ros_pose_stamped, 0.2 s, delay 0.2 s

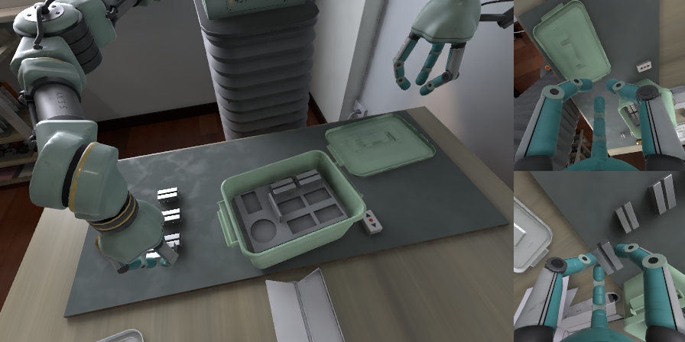R 639 -336 111, 0 0 -100, -41 91 0, 24, tips 0 -13 145, 29 15 148, -12 6 147. L 495 221 261, 0 0 -100, 99 12 0, 23, tips 0 20 146, 17 -10 146, -17 -10 146. Base. Camera 863 -173 554, -64 10 -76, 24 97 -7
right_pose: {position: {x: 0.6393, y: -0.3355, z: 0.1112}, orientation: {x: -0.209, y: 0.978, z: 0.000, w: 0.003}}
right_gripper: {position: 0.0237}
right_thumb: {thumb_x: 0.0000, thumb_y: -0.0127, thumb_z: 0.1450}
right_index: {index_x: 0.0294, index_y: 0.0151, index_z: 0.1479}
right_middle: {middle_x: -0.0124, middle_y: 0.0063, middle_z: 0.1465}
left_pose: {position: {x: 0.4950, y: 0.2212, z: 0.2609}, orientation: {x: 0.664, y: 0.747, z: 0.001, w: 0.001}}
left_gripper: {position: 0.0235}
left_thumb: {thumb_x: 0.0000, thumb_y: 0.0196, thumb_z: 0.1464}
left_index: {index_x: 0.0173, index_y: -0.0095, index_z: 0.1463}
left_middle: {middle_x: -0.0172, middle_y: -0.0098, middle_z: 0.1464}
base: {forward: 0.0000, left: 0.0000, turn_left: 0.000}

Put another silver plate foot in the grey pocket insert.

right_pose: {position: {x: 0.6396, y: -0.2539, z: 0.1769}, orientation: {x: -0.231, y: 0.973, z: 0.003, w: 0.006}}
right_gripper: {position: 0.0087}
right_thumb: {thumb_x: 0.0000, thumb_y: -0.0076, thumb_z: 0.1425}
right_index: {index_x: 0.0188, index_y: 0.0057, index_z: 0.1441}
right_middle: {middle_x: -0.0118, middle_y: 0.0072, middle_z: 0.1465}
left_pose: {position: {x: 0.4950, y: 0.2214, z: 0.2608}, orientation: {x: 0.664, y: 0.747, z: 0.001, w: 0.001}}
left_thumb: {thumb_x: 0.0000, thumb_y: 0.0195, thumb_z: 0.1456}
left_index: {index_x: 0.0172, index_y: -0.0096, index_z: 0.1463}
left_middle: {middle_x: -0.0172, middle_y: -0.0100, middle_z: 0.1464}
base: {forward: -0.0001, left: 0.0000, turn_left: 0.000}
